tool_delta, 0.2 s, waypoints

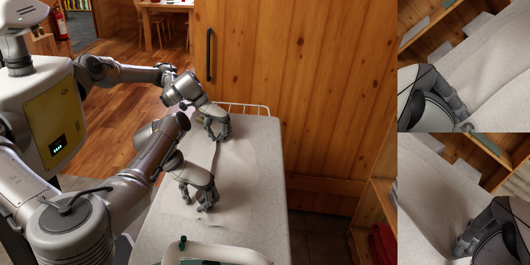R -3 600 589, 2 100 0, 98 -1 -21, 24, tips 14 22 134, 24 54 133, 7 70 135, -11 56 131. L 63 603 905, 1 100 0, -98 1 20, 0, tips 18 -42 130, 20 -55 132, 6 -60 131, -11 -63 132. Camera 1496, 0 54 84, 100 1 0

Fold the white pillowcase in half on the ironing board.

R501500504500500500476t505544484i496481491m499487495r500502500 L499500502t502475489i500519493m500506500r500505500
